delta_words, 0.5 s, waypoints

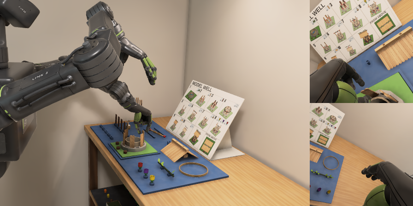R -60 209 1034, 0 100 0, 99 0 15, 96, tips 15 -12 123, 21 106 124, 4 106 125, -13 107 122, -28 104 102. L -31 509 1393, 6 100 2, -87 6 -50, 10, tips 15 -29 125, 15 -65 126, 6 -43 74, -10 -40 66, -22 -39 60. Base. Camera 601, 1 26 96, 100 -4 0

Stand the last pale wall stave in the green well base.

R right 0t500500500 L left 18 up 28 away 29 cw 1 tipleft 1 close 1t500500500i499500500m500500500r500500500l500500500 B500500500
